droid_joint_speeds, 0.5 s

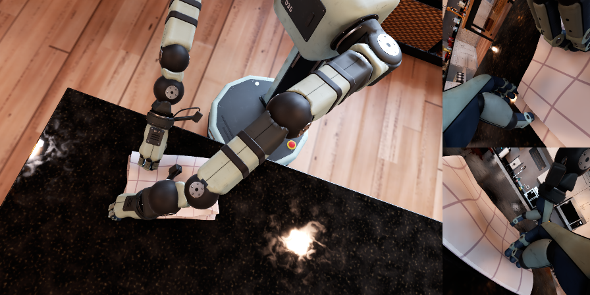R joints 96 -6 69 58 20 7 -72, 624 188 940, 29 22 -93, 59 73 36, 0, tips 11 46 99, 17 38 104, 3 38 105, -11 38 102. L joints 105 10 -12 35 -32 -37 -22, 705 274 934, 0 19 -98, -82 57 11, 42, tips 14 -20 105, 17 -74 105, 4 -74 105, -11 -75 102. Torso joints 712. Camera 664 410 1765, -25 -22 -94, -89 44 13

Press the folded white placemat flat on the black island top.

[0.01, 0.01, 0.00, 0.02, 0.00, 0.01, 0.00, 0.99, 0.000, 0.000, 0.000, 0.000, 0.000, 0.000, 0.000, 0.000, 0.000, 0.000, 0.000, 0.000, 0.11, -0.01, -0.02, 0.06, -0.03, -0.04, 0.02, 0.53, 0.000, 0.000, 0.000, 0.000, 0.000, 0.000, 0.000, 0.000, 0.000, 0.000, 0.000, 0.000, 0.000]
